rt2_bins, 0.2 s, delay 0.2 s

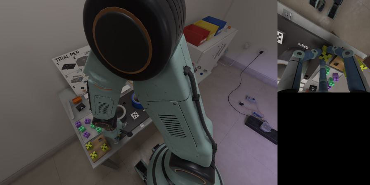R 258 132 68, 1 -5 -100, 1 100 -5, 19, tips 0 -14 143, 18 7 145, -18 6 145. Base. Camera 30 163 710, 46 -38 -80, -63 -78 0

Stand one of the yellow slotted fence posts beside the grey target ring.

0 128 128 124 128 128 128 247 128 128 128 127 128 127 128 128 128 128 128 128
